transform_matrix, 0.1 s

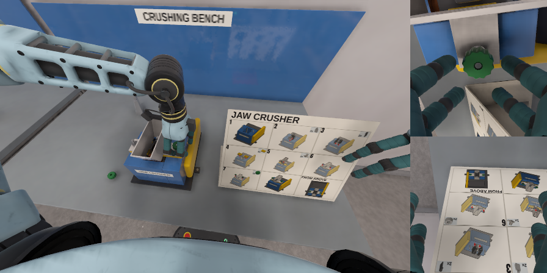R 283 -369 271, 0 0 -100, 0 100 0, 112, tips 19 -66 131, 19 66 131, -19 66 131, -19 -66 131. L 356 98 184, 0 0 -100, 99 -17 1, 42, tips 19 29 131, 19 -29 131, -19 -23 130, -19 22 130. Camera 126 5 542, 60 5 -79, 9 -100 0
right matrix: -1.000 -0.001 -0.002 0.283 -0.001 1.000 0.000 -0.369 0.002 0.000 -1.000 0.271; gripper: 0.112; thumb: 0.019 -0.066 0.131; index: 0.019 0.066 0.131; middle: -0.019 0.066 0.131; ring: -0.019 -0.066 0.131
left matrix: 0.171 0.985 0.005 0.356 0.985 -0.171 -0.004 0.098 -0.003 0.005 -1.000 0.184; gripper: 0.042; thumb: 0.019 0.029 0.131; index: 0.019 -0.029 0.131; middle: -0.019 -0.023 0.130; ring: -0.019 0.022 0.130

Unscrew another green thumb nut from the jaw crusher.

right matrix: -1.000 0.000 -0.002 0.284 0.000 1.000 0.000 -0.369 0.002 0.000 -1.000 0.271
left matrix: 0.549 0.836 0.002 0.349 0.835 -0.549 -0.004 0.101 -0.003 0.004 -1.000 0.184; gripper: 0.041; thumb: 0.019 0.028 0.131; middle: -0.019 -0.028 0.131; ring: -0.019 0.027 0.131
